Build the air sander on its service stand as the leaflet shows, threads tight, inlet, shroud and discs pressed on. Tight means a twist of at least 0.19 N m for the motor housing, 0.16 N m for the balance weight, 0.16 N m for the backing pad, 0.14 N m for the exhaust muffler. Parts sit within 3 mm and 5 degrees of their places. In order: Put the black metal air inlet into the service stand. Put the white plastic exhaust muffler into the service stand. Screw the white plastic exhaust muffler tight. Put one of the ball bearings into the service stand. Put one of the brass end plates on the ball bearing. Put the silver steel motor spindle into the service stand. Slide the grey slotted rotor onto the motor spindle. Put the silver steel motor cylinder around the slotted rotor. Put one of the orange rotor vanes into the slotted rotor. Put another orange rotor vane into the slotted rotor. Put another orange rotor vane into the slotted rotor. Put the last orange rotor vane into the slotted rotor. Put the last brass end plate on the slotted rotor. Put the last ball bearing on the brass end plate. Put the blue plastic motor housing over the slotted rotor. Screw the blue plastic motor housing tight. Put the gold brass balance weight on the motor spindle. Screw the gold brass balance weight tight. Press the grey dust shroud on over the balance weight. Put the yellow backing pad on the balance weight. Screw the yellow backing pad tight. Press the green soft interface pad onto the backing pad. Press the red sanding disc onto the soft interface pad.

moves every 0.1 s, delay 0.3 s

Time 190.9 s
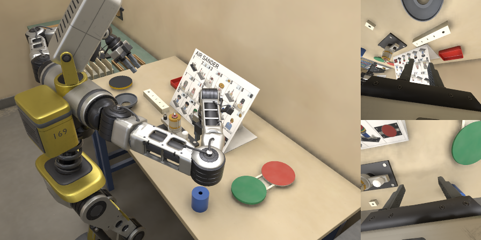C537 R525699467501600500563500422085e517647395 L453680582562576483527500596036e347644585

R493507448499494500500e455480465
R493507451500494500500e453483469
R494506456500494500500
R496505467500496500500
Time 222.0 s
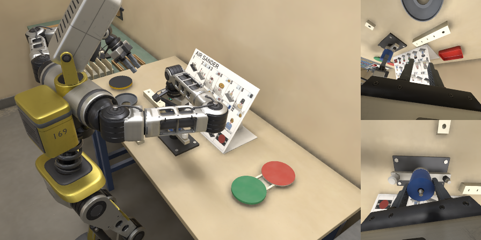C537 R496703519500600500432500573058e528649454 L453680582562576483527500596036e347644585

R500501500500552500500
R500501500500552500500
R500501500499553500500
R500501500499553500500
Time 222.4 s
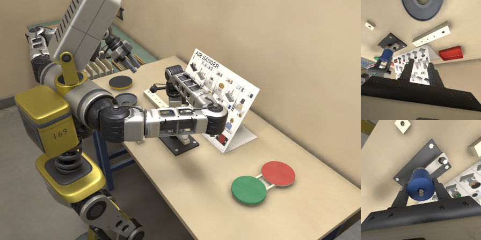C537 R496703519500600500512500599058e528650453 L453680582562576483527500596036e347644585

R500501500499552500500e500499501
R500501500499552500500
R500501500499552500500
R500501500499552500500
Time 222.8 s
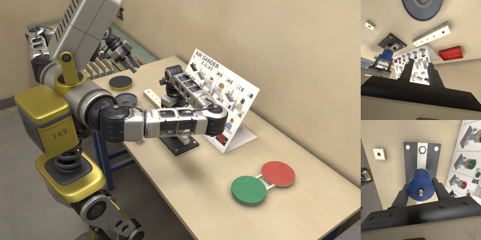C537 R496703519500600501572500569058e528652453 L453680582562576483527500596036e347644585

R500501500500552500500
R500501500500553500500
R500501500500553500500
R500501500500552500500e500500500
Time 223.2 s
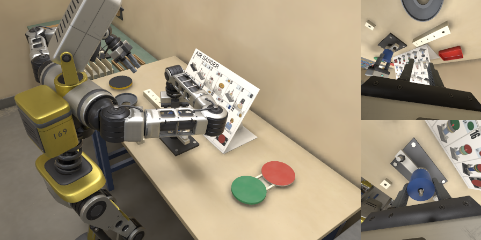C537 R496703519500600500600500499058e528652454 L453680582562576483527500596036e347644585

R500501500500552500500
R500501500500552500500
R500501500500552500500
R500501500500552500500
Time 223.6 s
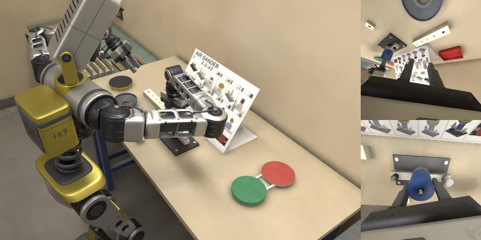C537 R496704519500600500570500429058e527654454 L453680582562576483527500596036e347644585

R499501500500553500500
R500500500499553500507e500502500
R500500500499554500500
R500500500500547499500
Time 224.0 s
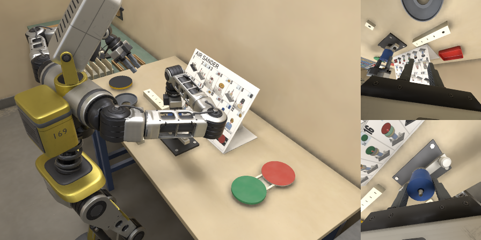C537 R496704519500600500501500400058e527655454 L453680582562576483527500596036e347644585

R500500500500526500500
hold
hold
hold
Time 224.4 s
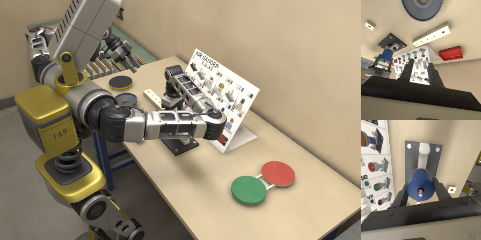C537 R496704519500600500434500425059e527657454 L453680582562576483527500596036e347644585

hold
R500500500500502500512
hold
hold
hold
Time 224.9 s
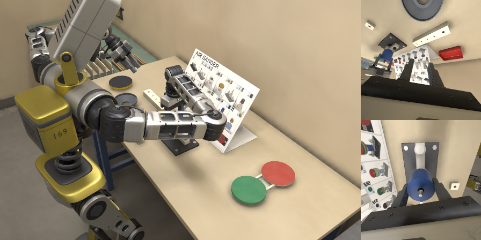C537 R496704519500600500430500429059e527657454 L453680582562576483527500596036e347644585

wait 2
R499491500 L495503501501502501514
R499481500 L489507502503505503500
R500472500500499500500 L481512505505509505500
R501469500500498500500 L476517506506512507500
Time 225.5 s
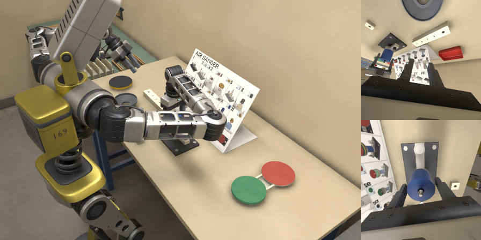C537 R496703518500600500428500430071e527656454 L453680582562577483527500596041e347644585

R504475499500493500500 L472519507507514508500
R507485498500487500500e502487497 L470519508508514508500
R515490495499483500500e504485489 L469520508508515509500
R523490492499482500500e504485485 L469520508508515509500
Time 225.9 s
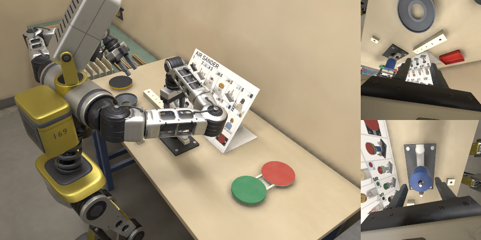C537 R497691519500600501430500428071e527651455 L444686584553583481541495591050e343644583

R533490490500482500500e504487480 L470520508508514509500
R539490488500482500500 L469520508508514509500
R541490486500482500500 L469519508508515509500
R540491487500483500500 L469519509508515509500
